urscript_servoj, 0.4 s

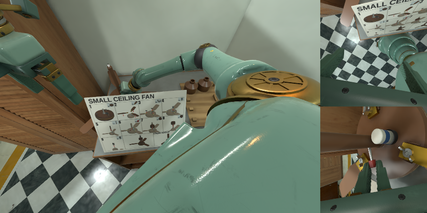R joints 74 51 -96 94 71 -31 87, 567 -201 899, 52 44 -74, -23 -76 -61, 11. L joints 121 12 -89 92 154 -116 58, 404 -3 1208, 0 0 -100, -89 -46 0, 110. Torso joints 367. Base. Head -46 54. Camera 107 -52 1393, 40 -42 -81, -72 -70 0
servoj([1.2953, 0.8941, -1.6774, 1.6492, 1.2409, -0.5392, 1.5210]) # right
rq_move(228) # right
servoj([2.1096, 0.2019, -1.5551, 1.6085, 2.6860, -2.0331, 1.0101]) # left
rq_move(0) # left
set_torso([0.367])
set_base([0.000, 0.000, 0.0000])
set_head([-0.8002, 0.9504])

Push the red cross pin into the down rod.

servoj([1.3033, 0.8792, -1.6790, 1.6115, 1.2674, -0.5345, 1.4922]) # right
rq_move(255) # right
servoj([2.1094, 0.2007, -1.5553, 1.6069, 2.6861, -2.0334, 1.0098]) # left
set_base([0.000, 0.000, -0.0001])
